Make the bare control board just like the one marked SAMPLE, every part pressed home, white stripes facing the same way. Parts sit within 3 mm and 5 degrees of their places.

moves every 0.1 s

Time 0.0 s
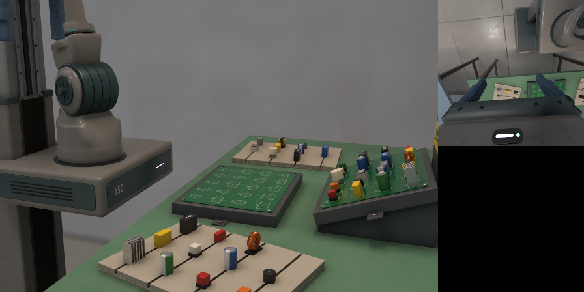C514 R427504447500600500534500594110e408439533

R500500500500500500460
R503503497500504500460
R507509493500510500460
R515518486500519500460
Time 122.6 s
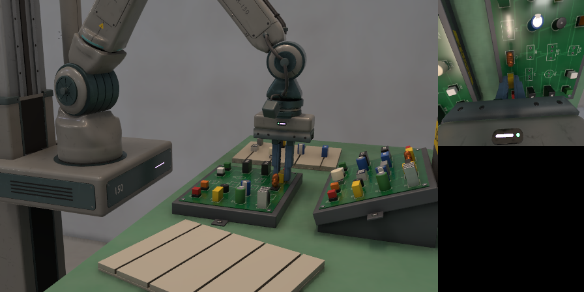C514 R533572483500600500406500534011e473452498

R501500500500500500515
R501500500500500500506
hold
hold
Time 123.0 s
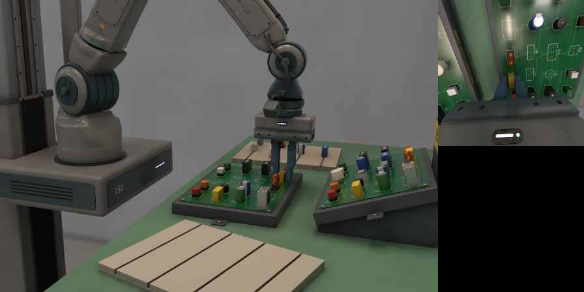C514 R533572483500600500406500534017e473452498

R499497500
R499489501
R503481507
R511478520
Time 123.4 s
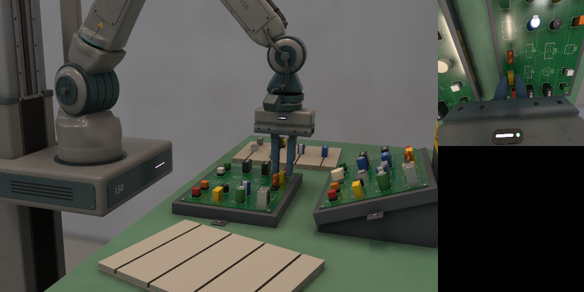C514 R534568484500600500406500534017e471451500

R519481534500500500511
R525489545
R528495550500499500500
R529500552
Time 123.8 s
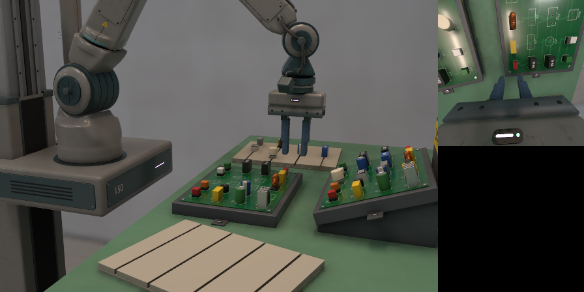C514 R543563500500600500406500534028e474451506

R529500552
R529500551500499500500
R529500551
R529501551
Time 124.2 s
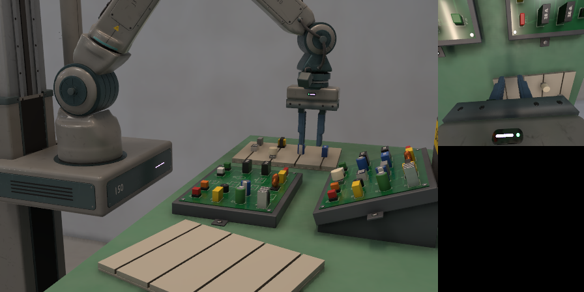C514 R555563521500600500405500533028e483455514

R528502551501499500500
R527504550
R524506543
R516509529
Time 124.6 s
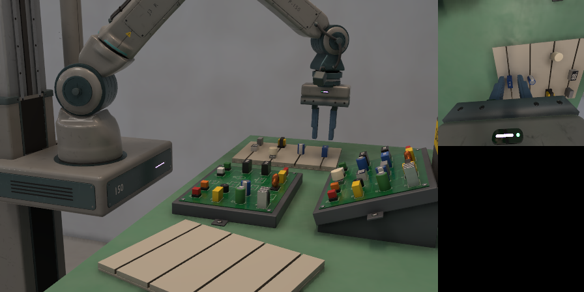C514 R566564540499600500405499532028e492462522

R509510515500499499500
R503509505
R501506501
R499504499
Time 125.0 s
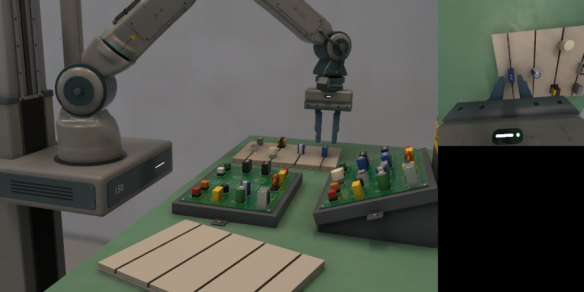C514 R569568544500600500405500531028e495465524

R499502499
hold
hold
R500507500
R499515500
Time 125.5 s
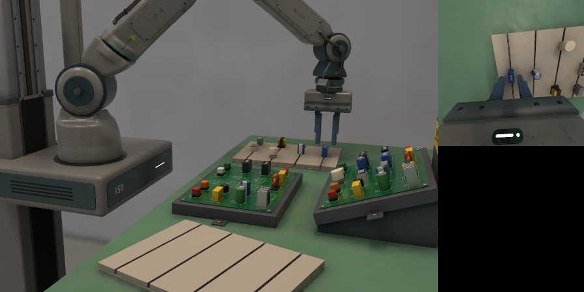C514 R568569544500600500405500531028e496466523

R499517500
R499512500
R500505500
R500502500
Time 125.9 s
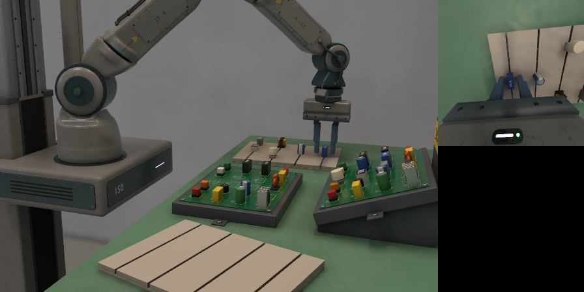C514 R568574544500600500405500531028e498468524

hold
R500500500500500500472
hold
hold
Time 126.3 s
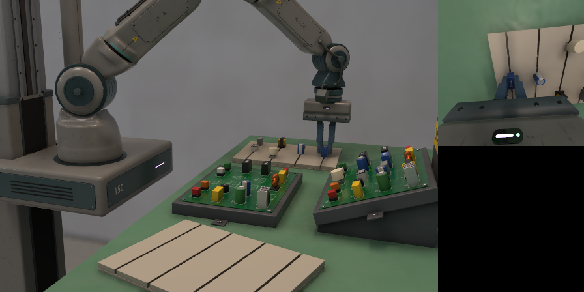C514 R568574544500600500405500531013e498468524

hold
R500495499
R500487499
R498475497
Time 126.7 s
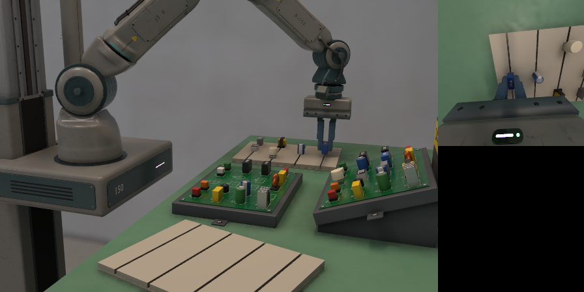C514 R568571544500600500405500531013e497467523

R493464492
R485463482
R477472470
R471484461
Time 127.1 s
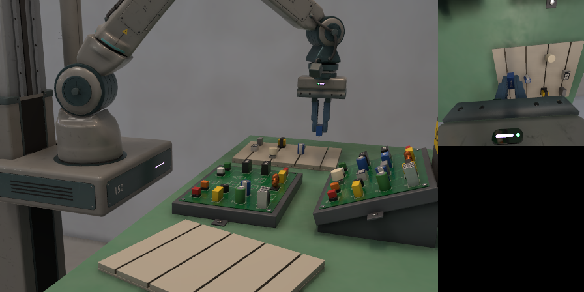C514 R561558536501600500405501531013e488458520

R468493457500501501500
R467498457
R467500457
R467500457
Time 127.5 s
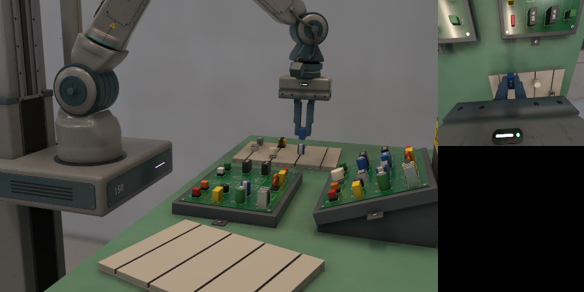C514 R548557518500600500405500532013e476451513

R467499457500501500500
R467499457
R467499457
R467501458
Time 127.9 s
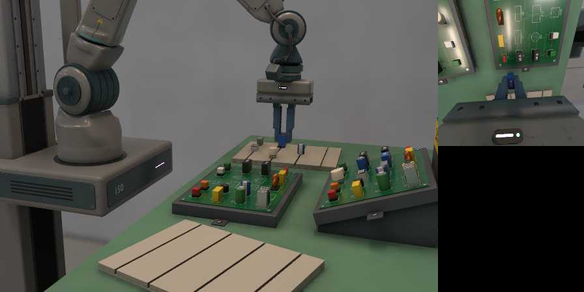C514 R534557501500600501405500532013e466446509

R468503459499501500500
R473504465
R482506476
R491507487
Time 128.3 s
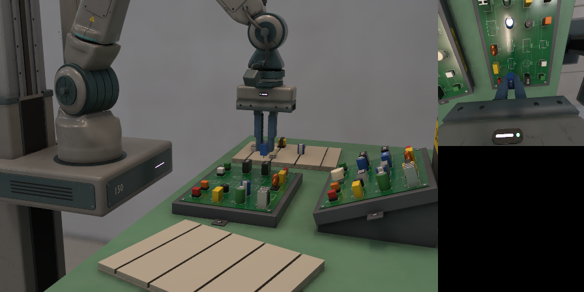C514 R524559489500600500406500533013e460444506

R497508495
R499506498
R500504500
hold
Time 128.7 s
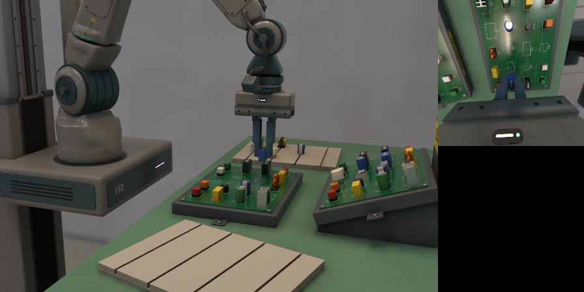C514 R524562488500600500406500533013e461445505

hold
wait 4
R498502497
R497503494
R497504492
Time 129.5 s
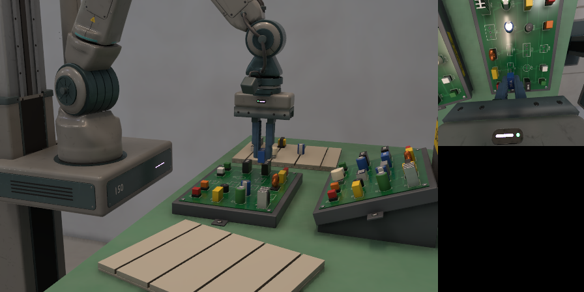C514 R523562487500600500406500533013e461445505

R498504493500501500500
R498508495
R499513498
R499515500
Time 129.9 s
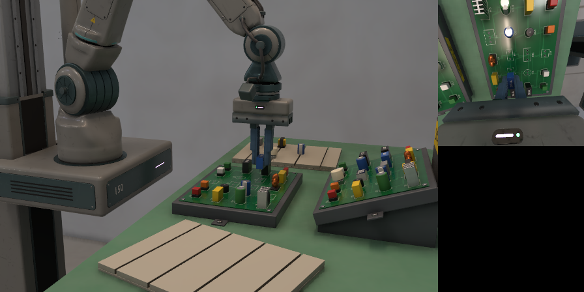C514 R523565485500600500406500534013e462446503

R500513500
R500511500
R500509500
R500508500
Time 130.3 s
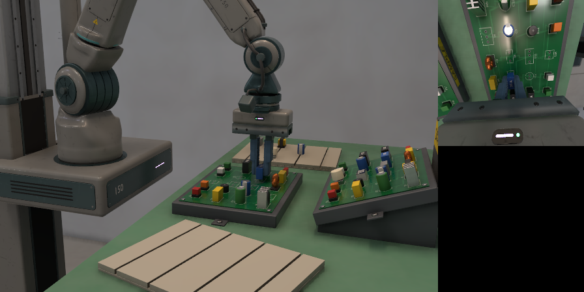C514 R523570485500600500406500534013e465448502

R500507500
hold
hold
R500500500
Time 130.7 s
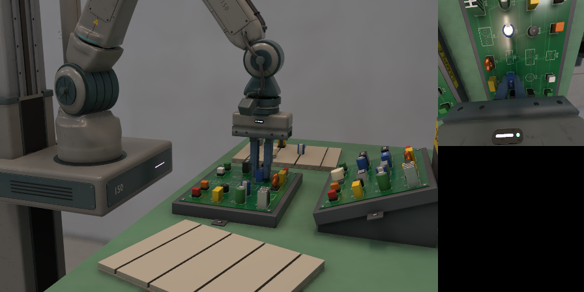C514 R523571485500600500406500534013e466448501

hold
hold
hold
R500500500500500500515
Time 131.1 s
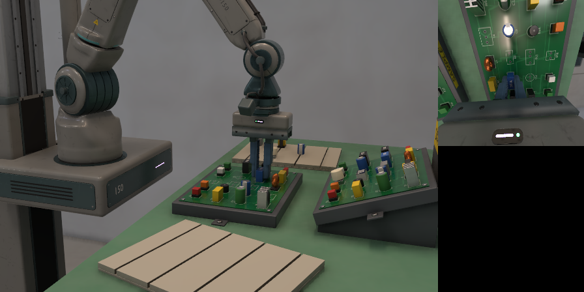C514 R523571485500600500406500534015e466448501

R500500500500500500506
hold
hold
hold
R500493500
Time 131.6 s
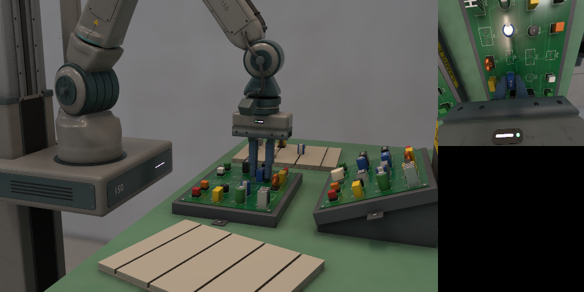C514 R523571485500600500406500534019e466448501

R500485501
R501479513
R502479529500500500507
R503485545
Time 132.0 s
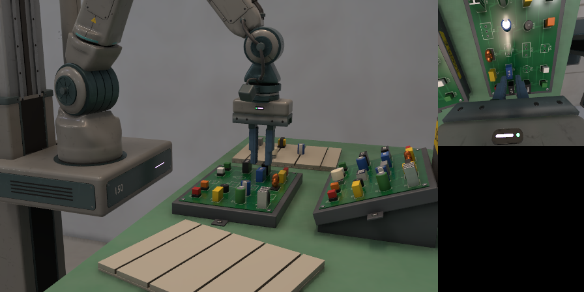C514 R523564490500600500406500534021e462445505

R504492552
R504498554
R504500554500499501500
R503500554
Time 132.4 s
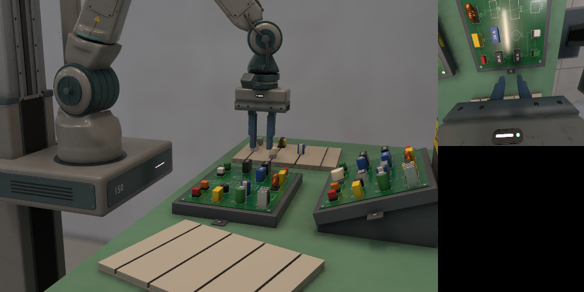C514 R525562511500600500406500534026e461444513

R503500554
R504500554
R504500554501499500500
R504500554
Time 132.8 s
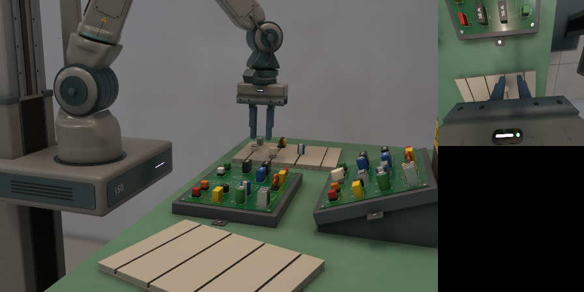C514 R527562533500600500406500533026e464444519

R503500554
R504500554
R504500554500499500500
R504502554
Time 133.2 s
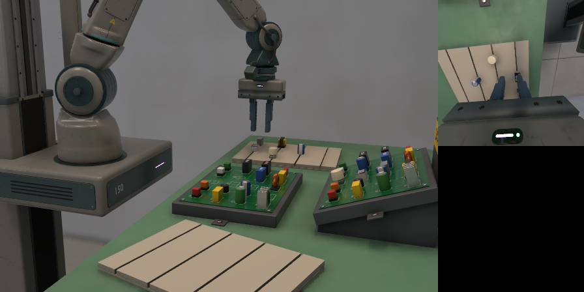C514 R529562555500600500405500532026e469446526

R503505552
R503508539
R501510523
R501510509
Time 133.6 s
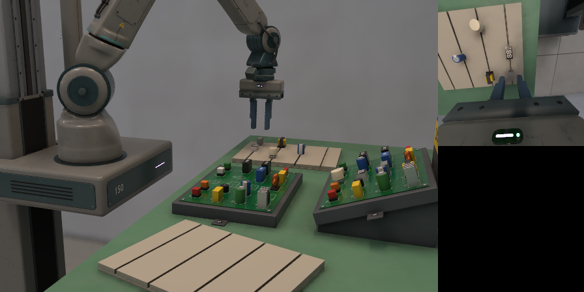C514 R530565572500600500405500532026e475450533

R500508503
R500505500
R500503500
hold
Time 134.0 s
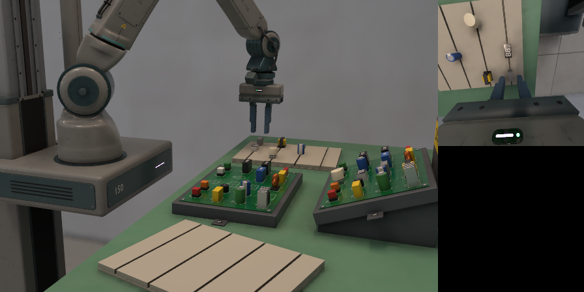C514 R530568572500600500405500532026e477451534

hold
hold
R500504500500499500500
R500509500
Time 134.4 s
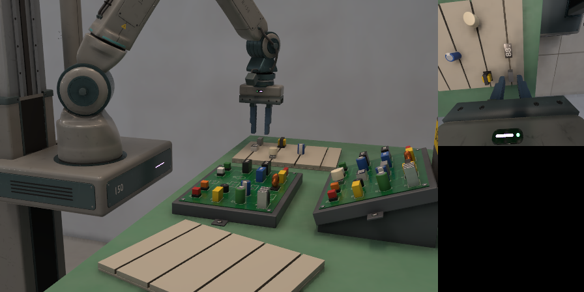C514 R530569573500600500405500531026e477451534

R500513500
R500513501
R500512500
R501509500
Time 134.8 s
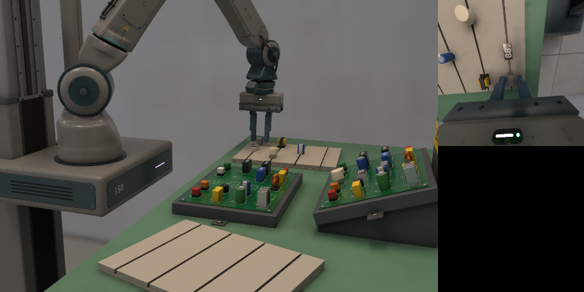C514 R530574573500600500405500531026e480454535

hold
R500502500
hold
R500500500500500500474
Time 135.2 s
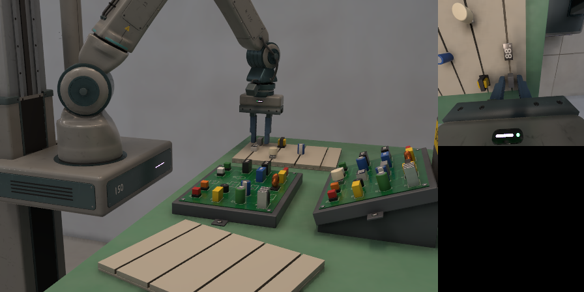C514 R530575573500600500405500531026e481454535

hold
hold
hold
R500496499
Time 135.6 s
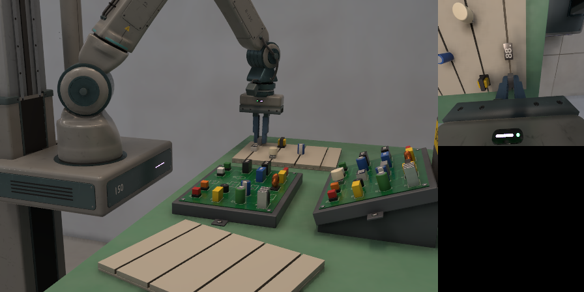C514 R530575573500600500405500531011e481454535

R500488499
R499475496
R499463490
R497461477
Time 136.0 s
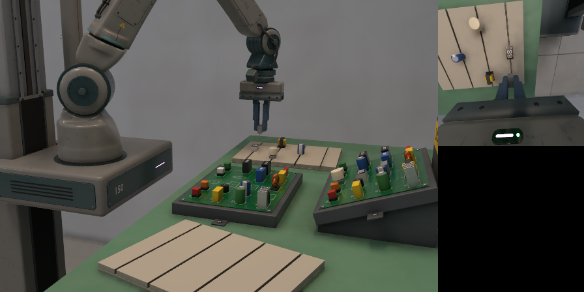C514 R530563570500600500405500531011e475450533

R496471461
R495484450
R495493445
R494498444
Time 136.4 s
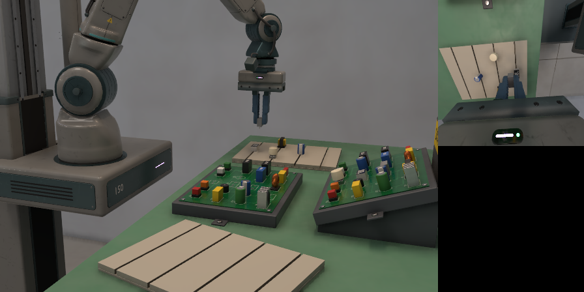C514 R528557550500600500405500531011e465445525

R494500444500501500500
R494500444
R494500443
R494500444
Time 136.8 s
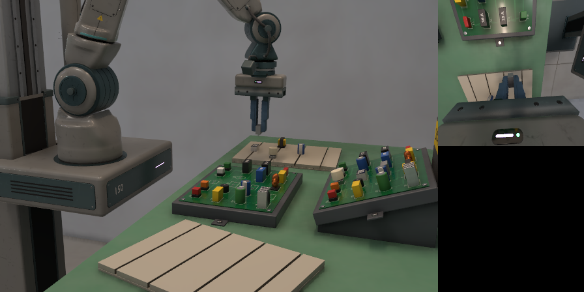C514 R525557527500600501405500532011e459442519

R494500444
R495499444499501500500
R495500444
R494500444
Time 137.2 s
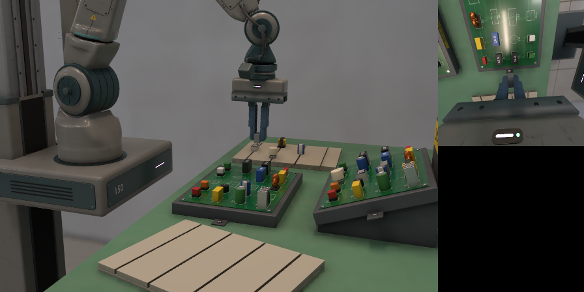C514 R522557505500600500405500532011e457442513

R494500444500501500500
R494501444
R495503445
R495505454
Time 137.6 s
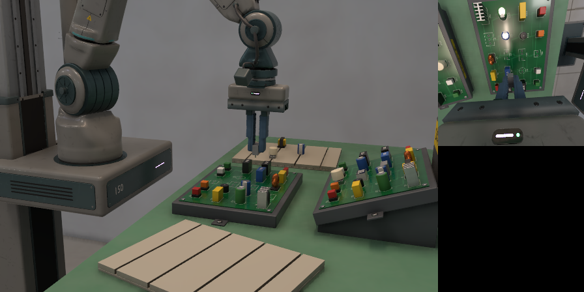C514 R520558482500600500406499533011e457443506

R496506469
R498507485
R500507495
R500506499
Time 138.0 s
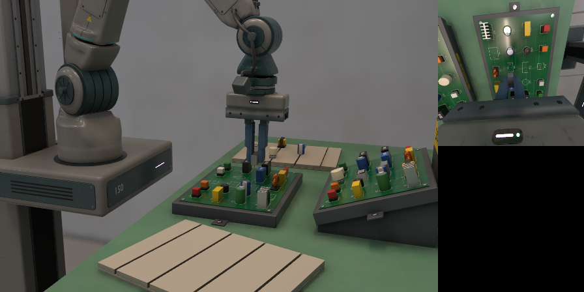C514 R519561476499600500406499533011e458445502

R500504500
hold
hold
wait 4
R499504497500501499500
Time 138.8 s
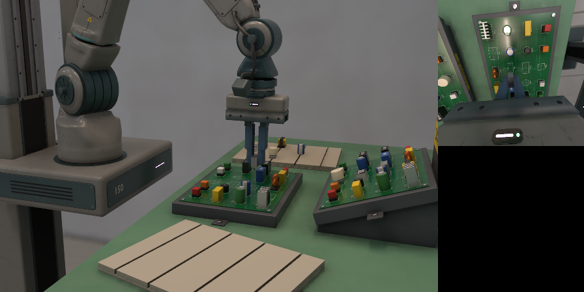C514 R519562476499600500406500533011e459445502

R498509494
R498514493
R498515495
R499514498
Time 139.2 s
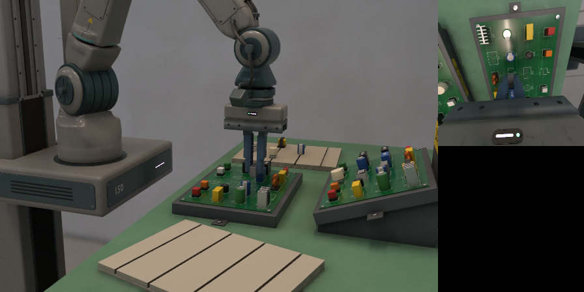C514 R518566474500600500406500534011e461446499

R499512499
R500510500
R500508500
R500507500
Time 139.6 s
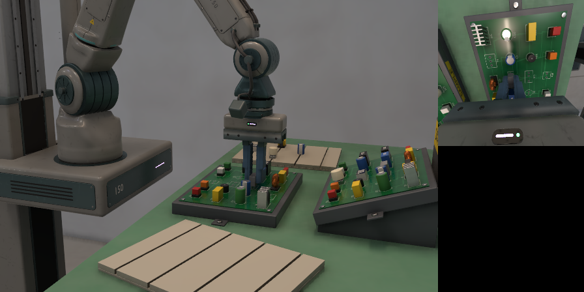C514 R518571474500600500406500534011e463448498

R500506500
R500504500
hold
hold
R500500500
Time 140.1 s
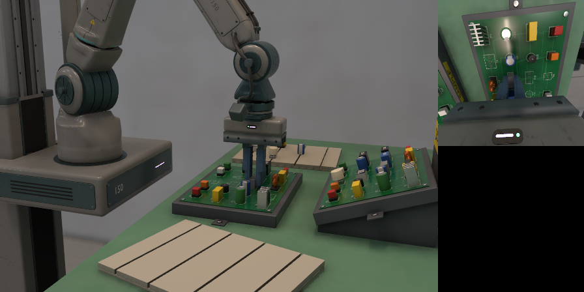C514 R518572474500600500406500534011e464448497

hold
hold
hold
R500500500500500500515
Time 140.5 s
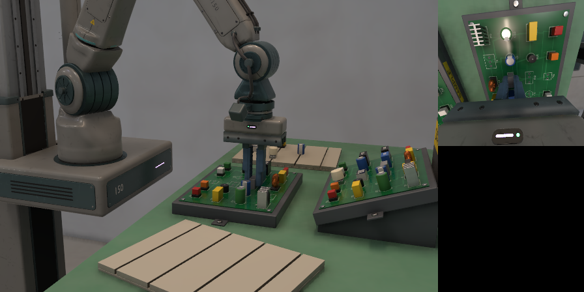C514 R518572474500600500406500534011e464448497

R500500500500500500506
hold
hold
R500497500
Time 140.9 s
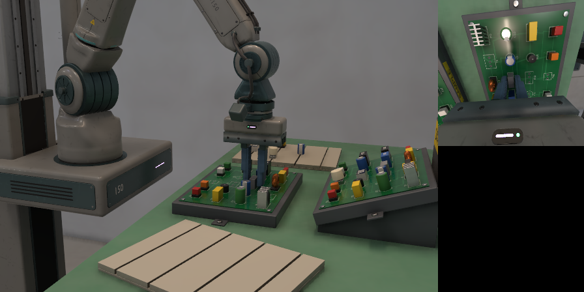C514 R518572474500600500406500534017e464448497

R500489500
R501481506
R502477520
R503480535500500500513
